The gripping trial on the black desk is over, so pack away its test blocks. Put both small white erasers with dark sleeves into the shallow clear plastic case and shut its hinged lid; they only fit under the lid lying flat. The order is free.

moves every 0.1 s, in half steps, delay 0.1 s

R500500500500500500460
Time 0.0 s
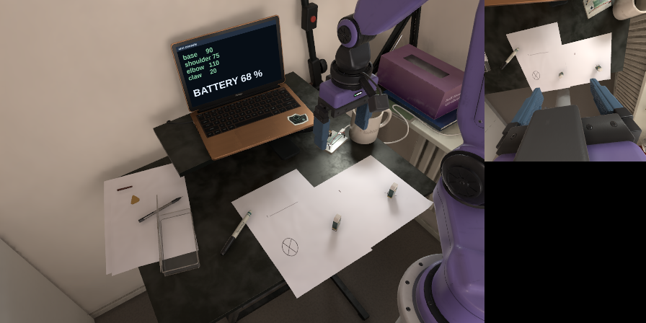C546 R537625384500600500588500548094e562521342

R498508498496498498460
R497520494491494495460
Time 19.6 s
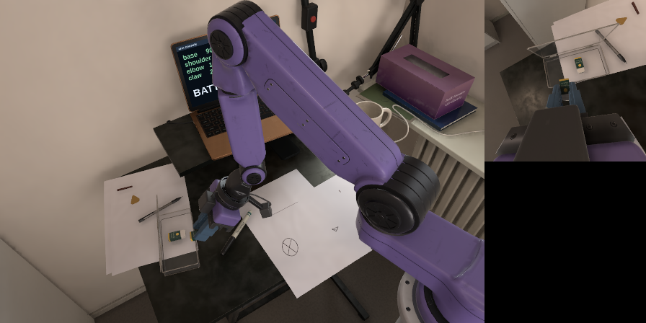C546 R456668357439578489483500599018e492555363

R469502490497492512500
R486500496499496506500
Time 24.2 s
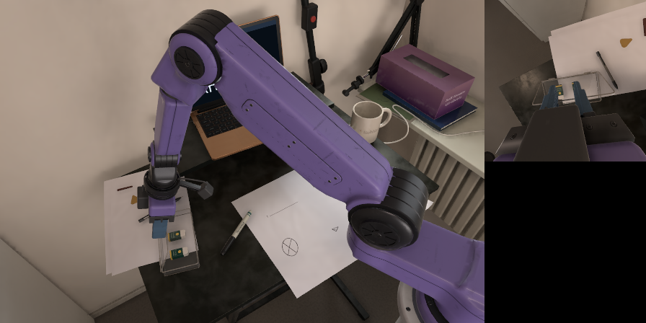C546 R438664359470595493478500598033e484550347

R541540509
R531546508
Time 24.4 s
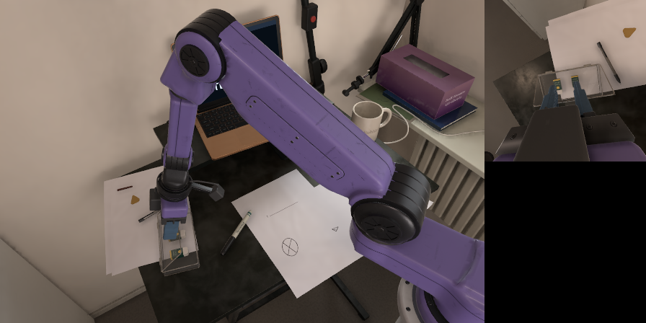C546 R443668360470595493478500598033e484552350

R524548505
R516542504
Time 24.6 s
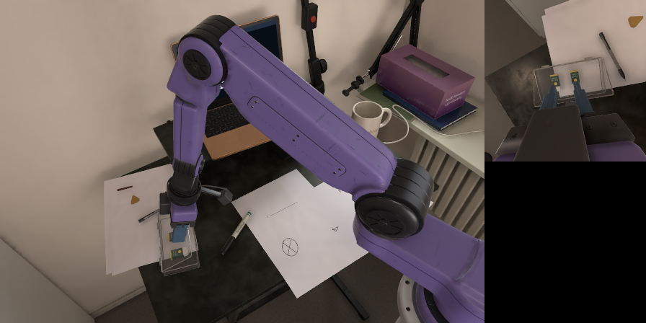C546 R445672360470595493478500598033e484554351

R508532501
R504518500
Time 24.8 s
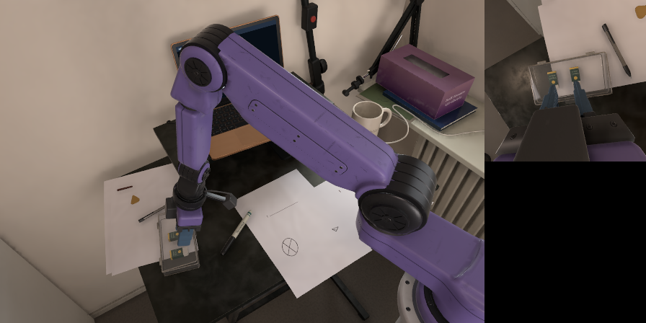C546 R447677360470595493478500598033e483559354

hold
R500500500
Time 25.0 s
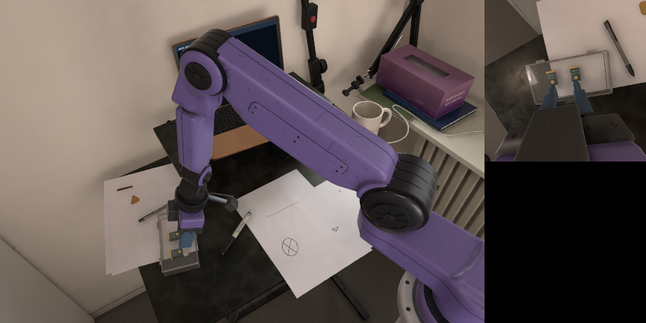C546 R447678361470595493478500598033e483560354

hold
hold
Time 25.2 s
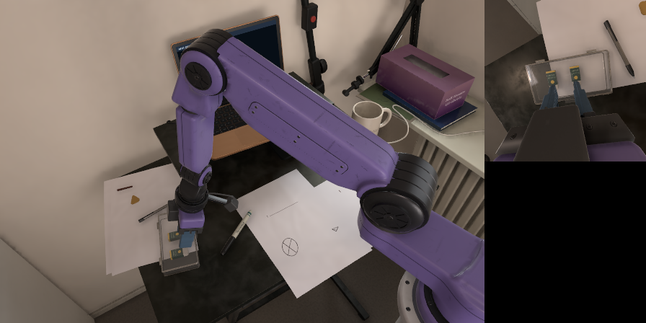C546 R447678361470595493478500598033e483560354

R500482500500500500540
R500460500500500500540
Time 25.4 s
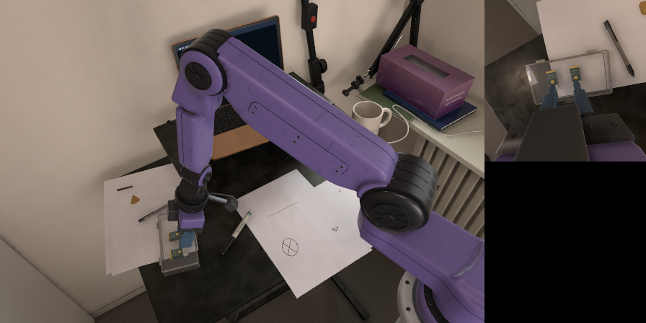C546 R447678361470595493478500598033e483560354

R498436500500500500540
R498422500500500500540
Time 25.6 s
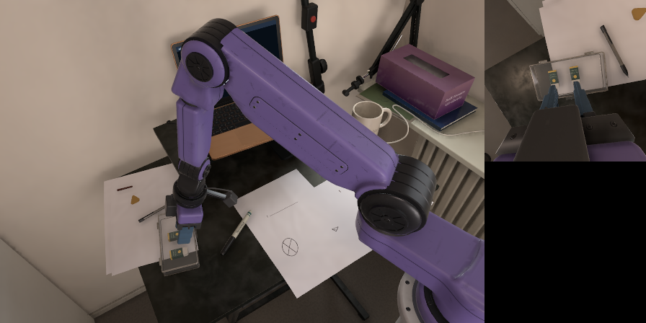C546 R447670361469595493478500598047e485553352

R500418500500500500540
R500422500500500500521
